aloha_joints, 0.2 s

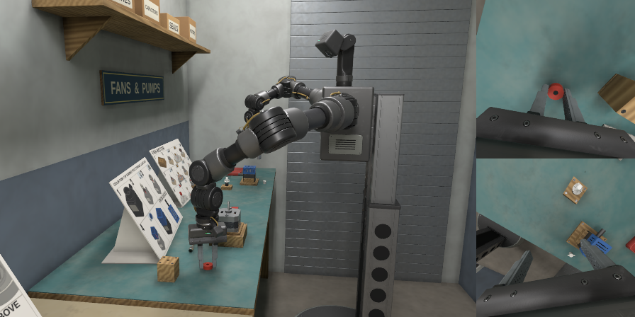R joints 114 50 -127 109 -68 8 94, 484 -391 986, 0 0 -100, 78 -62 1, 94. L joints 86 64 -120 84 -56 2 -135, 456 553 822, 0 0 -100, 91 41 0, 29. Torso joints 779. Base. Camera 144 1563 1344, 21 -96 -19, -98 -21 0
[1.504, 1.110, -2.101, 1.460, -0.976, 0.032, -2.351, 0.26, 1.991, 0.880, -2.225, 1.904, -1.183, 0.140, 1.637, 0.85, 0.779, 0.000, 0.000, 0.000]

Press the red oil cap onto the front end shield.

[1.575, 1.139, -2.085, 1.506, -1.056, 0.033, -2.343, 0.00, 1.992, 0.881, -2.225, 1.905, -1.184, 0.140, 1.637, 0.85, 0.779, 0.000, 0.000, 0.000]
